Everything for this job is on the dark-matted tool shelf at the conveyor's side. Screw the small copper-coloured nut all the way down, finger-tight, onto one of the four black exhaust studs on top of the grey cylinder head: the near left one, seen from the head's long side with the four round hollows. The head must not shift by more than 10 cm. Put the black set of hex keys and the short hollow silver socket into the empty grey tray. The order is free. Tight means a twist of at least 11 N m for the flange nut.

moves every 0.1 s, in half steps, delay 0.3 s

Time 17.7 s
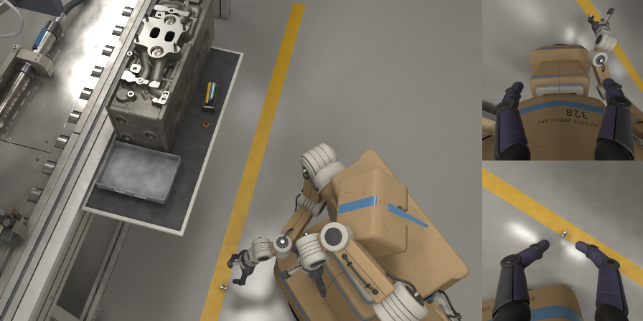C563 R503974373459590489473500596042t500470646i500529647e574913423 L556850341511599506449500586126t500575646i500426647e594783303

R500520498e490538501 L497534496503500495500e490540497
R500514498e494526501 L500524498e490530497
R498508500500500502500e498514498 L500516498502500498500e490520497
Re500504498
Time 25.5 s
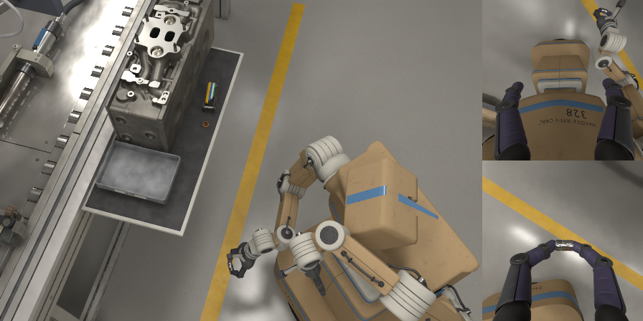C563 R501945372456589487473500596018t500484646i500518646e556894433 L554835340515598509449501586126t500575646i500426647e598765308

R502452500e516458496 L504454499e505458507
R504452499e516458496 L502456498e505458507
R504456499e518460496 L502458500e503460508
R502454502e514458496 L502454500e503460508
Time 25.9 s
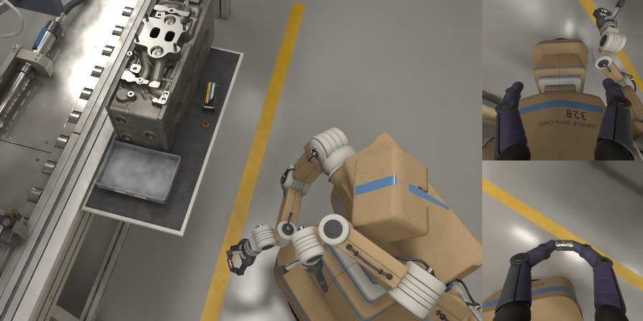C563 R501935372456589487473500596018t500484646i500518646e558885433 L554825341515598509449500586126t500575646i500426647e600756310

R502450500e510456497 L502450500e505458507
R502450500e511456494 L504452499e505458505
R502452500e511458494 L504454497e503460506
R502454500e512458496 L502456498e503460506
